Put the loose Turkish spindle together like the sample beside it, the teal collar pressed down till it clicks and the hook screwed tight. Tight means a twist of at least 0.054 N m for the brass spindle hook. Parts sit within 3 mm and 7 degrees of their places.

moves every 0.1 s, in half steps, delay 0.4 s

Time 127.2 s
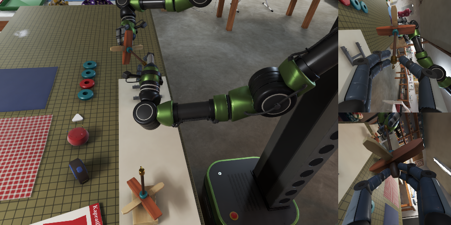C544 R460622471496506400468405496012t500485645i512515645m488513646e537577502 L483619434479516596529407522016t500518645i512484646m488486646e572598373

Lt500496500i500504500m500502500
Lt500501500i500504501m500500499
Li500502500m500500499
Lt500492497i500504498m500507497
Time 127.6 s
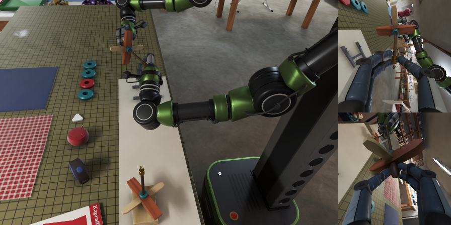C544 R460622471496506400468405496012t500485645i512515645m488513646e537577502 L483619434479516596529407522009t500515645i512488646m488490647e572598373

Lt500485494i500508496m500512496
Lt500485494
Li500508496
Li500509496
L505496497489500518500t500489495
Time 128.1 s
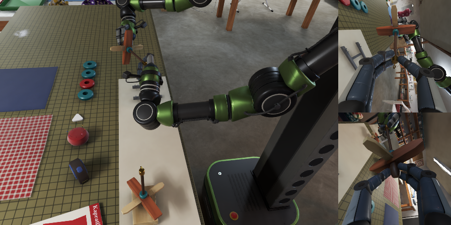C544 R460622471496506400468405496012t500485645i512515645m488513646e537577502 L483619434479516596529407522005t500514646i512492647m488492646e572598373

L507496498470502548500
L508494500447502580500
L508494500432504603500
L510496502423504613500
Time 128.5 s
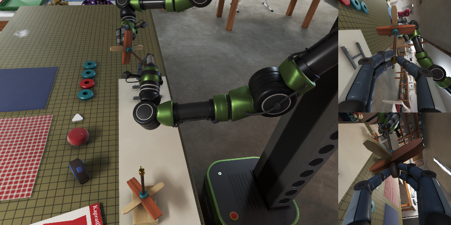C544 R460622471496506400468405496012t500485645i512515645m488513646e537577502 L483619435479516596529407522001t500511645i512491646m488494647e572598373

L510496500419504618500t500488495i500511495m500510495
L510498500419504618500t500489496i500510496m500509496
L510500500419504618500
L508500500419502618500
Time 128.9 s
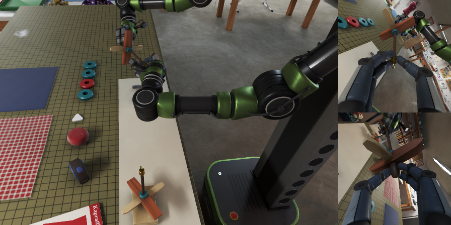C544 R460622471496506400468405496012t500485645i512515645m488513646e537577502 L483619435469531590563436544001t500511645i512491646m488494647e575600373

L508502500419502618500
Rt500515494i500486494m500487495 L506502499419502618500
Rt500514495i500487495m500488496 L506502499419502618500t500487494i500511495m500510495
L506504499419502620500i500512495m500511495
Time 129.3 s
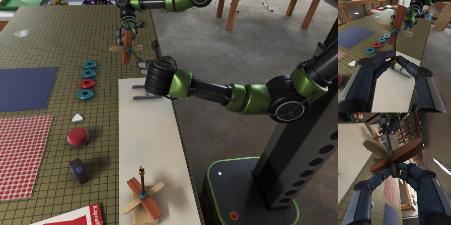C544 R460622471496506400468405496012t500485645i512515645m488513646e537577502 L484620435446540574583510555001t500511645i512491646m488494647e584605375

Rm500488495 L505506497419502620500t500485493i500513494m500512494
L503506497419500620500t500485492i500514493m500513493
Rt500517493i500486494m500487494 L501506496419500618500
Rt500520491i500484493m500485493 L503506497422500615500t500485493m500512494
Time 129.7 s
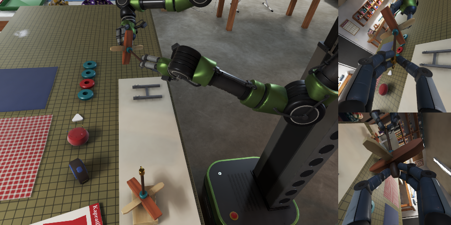C544 R460622471496506400468405496012t500484645i512515645m488513646e537577502 L484620435424526559553578534001t500511645i512491646m488494647e598610376

Rt500522489i500483492m500484492 L503506497426500607500
Rm500484493 L505504497438500592500t500485493i500513494
L504502499451502572500
L506504499469502550500
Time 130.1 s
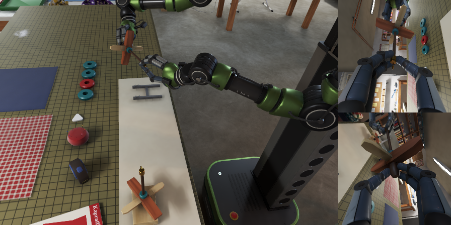C544 R460622471496506400468405496012t500484645i512514645m488512646e537577502 L483621435416497554492599492000t500510644i512490646m488495646e611613375

L505504497483502529500i500517493m500508496
L503502497
hold
hold
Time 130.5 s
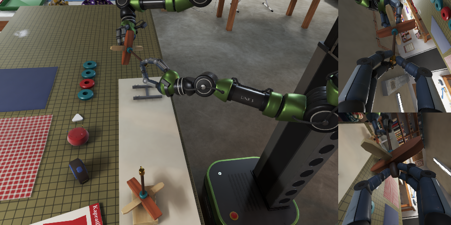C544 R460622471497506400468405496012t500484645i512514645m488512646e537577501 L483621435423477560447575461000t500509643i512488647m488498645e615613374

Lt500487494i500519491m500506497
Lt500490496i500515494m500505498
Lt500497499i500505498m500502499
Lt500501500i500499500m500499500
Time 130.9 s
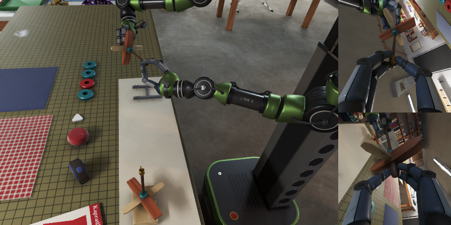C544 R460622471497506400468405496012t500485645i512514645m488512646e537577502 L484621435426473562440568458000t500508643i512487647m488499645e615613375

Lt500502500i500498500m500498500
Lt500503500i500497500m500496500
Lt500504500i500497499m500495500
Rt500516494i500486495m500487495 Lt500515501i500489499m500479501
Rt500514495i500488496m500489496 Lt500519501i500487499m500477501
